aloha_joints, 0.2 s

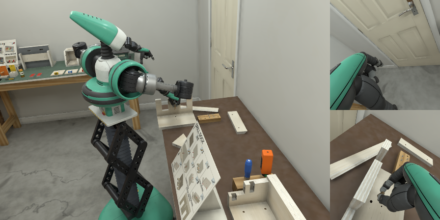R joints 70 21 -100 105 -151 90 -55, 427 9 111, 8 15 -98, 87 -50 0, 0, tips 15 37 124, 17 56 126, 6 44 68, -10 42 60, -22 40 55. L joints 61 95 -56 128 61 -57 49, 447 355 338, 17 1 -98, -98 -9 -18, 71, tips 15 12 123, 15 -104 124, 7 -44 74, -10 -40 66, -21 -39 59. Torso joints 398. Base. Camera -518 -1338 971, 47 74 -48, 82 -57 -8
[1.071, 1.658, -0.982, 2.230, 1.072, -0.995, 0.848, 0.74, 0.015, 0.012, 0.123, 0.015, -0.104, 0.124, 0.007, -0.044, 0.074, -0.010, -0.040, 0.066, -0.021, -0.039, 0.059, 1.216, 0.374, -1.750, 1.838, -2.628, 1.568, -0.960, 0.00, 0.015, 0.037, 0.124, 0.017, 0.056, 0.126, 0.006, 0.044, 0.068, -0.010, 0.042, 0.060, -0.022, 0.040, 0.055, 0.398, 0.000, 0.000, 0.000]

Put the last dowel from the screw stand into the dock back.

[1.070, 1.658, -0.983, 2.231, 1.070, -0.994, 0.849, 0.74, 0.015, 0.012, 0.123, 0.015, -0.105, 0.124, 0.007, -0.044, 0.073, -0.010, -0.040, 0.065, -0.021, -0.039, 0.059, 1.181, 0.351, -1.791, 1.784, -2.663, 1.516, -0.941, 0.00, 0.017, 0.043, 0.123, 0.017, 0.049, 0.124, 0.006, 0.044, 0.068, -0.011, 0.042, 0.060, -0.021, 0.040, 0.055, 0.399, 0.000, 0.000, 0.000]
